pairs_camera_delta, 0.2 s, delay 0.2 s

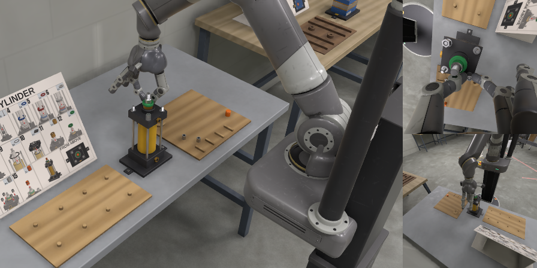R -167 -118 1559, -9 79 61, -89 -34 31, 8, tips 0 -18 176, 30 107 171, 0 13 178, -30 99 175. Base. Camera 1101, 10 -78 -62

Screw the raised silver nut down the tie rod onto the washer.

position x=+0 y=-1 z=+1 rotation rx=+0.1 ry=+0.1 rz=-0.1 grip=+4 thumb thumb_x=+0 thumb_y=-3 thumb_z=+0 index index_x=+0 index_y=+1 index_z=+0 middle middle_x=+0 middle_y=+2 middle_z=+0 ring ring_x=+0 ring_y=+2 ring_z=-1 | base forward=+0 left=+0 turn_left=+0.0
